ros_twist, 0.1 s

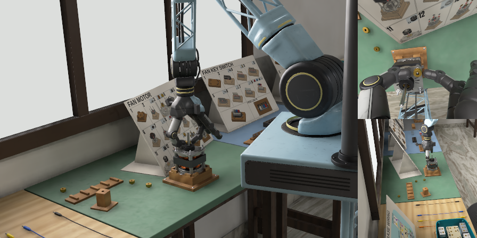R 550 -306 918, 0 1 -100, -44 -90 0, 26, tips 0 -26 158, 30 124 157, 0 24 160, -30 118 163. Base. Camera -184 1257 1524, 42 -86 -29, -90 -42 -6

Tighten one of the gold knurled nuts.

twist: {linear: {x: 0.000, y: 0.000, z: 0.000}, angular: {x: 0.00, y: 0.00, z: 0.00}}
gripper: {position: 0.025}
thumb: {thumb_x: 0.000, thumb_y: 0.016, thumb_z: 0.000}
index: {index_x: 0.000, index_y: 0.000, index_z: 0.000}
middle: {middle_x: 0.000, middle_y: -0.014, middle_z: 0.002}
ring: {ring_x: 0.000, ring_y: 0.024, ring_z: -0.013}
cmd_vel: {linear: {x: 0.000, y: 0.000}, angular: {z: 0.00}}
